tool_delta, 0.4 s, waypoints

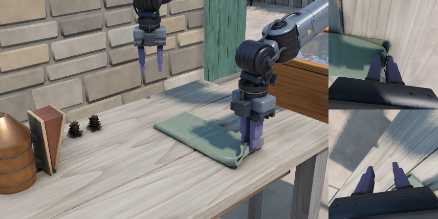R -53 402 1211, 0 100 0, 100 0 1, 44. L 194 485 875, 0 100 0, 63 0 -78, 16. Base. Camera 520, -1 41 91, 100 3 0

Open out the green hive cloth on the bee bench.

R460537509500500475500 L502510491500500500531 B500500500
